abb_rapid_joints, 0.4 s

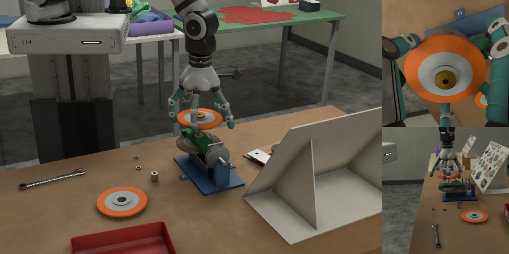R joints -58 38 107 0 35 108, 331 439 141, 0 0 -100, 65 -76 0, 117, tips 0 -67 147, 89 -29 145, 39 54 147, -39 53 147, -92 -30 145. Torso joints 861. Camera 1439 381 664, -89 3 -45, 3 100 1
MoveAbsJ [-58.3,38.0,106.9,-0.4,35.0,107.8], vmax, fine, tool0;
g_MoveTo 117.2;
Set_thumb [0.0,-67.4,147.0];
Set_index [89.2,-29.1,144.7];
Set_middle [39.0,53.6,146.7];
Set_ring [-38.8,53.5,146.7];
Set_little [-91.6,-30.2,144.6];
Set_torso [861.2];

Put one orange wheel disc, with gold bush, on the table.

MoveAbsJ [-58.3,37.3,107.0,-0.3,35.6,107.8], vmax, fine, tool0;
g_MoveTo 102.4;
Set_thumb [0.0,-52.5,146.5];
Set_index [89.3,-29.2,144.6];
Set_middle [30.5,42.0,146.6];
Set_ring [-30.0,41.8,146.6];
Set_little [-91.4,-30.3,144.6];
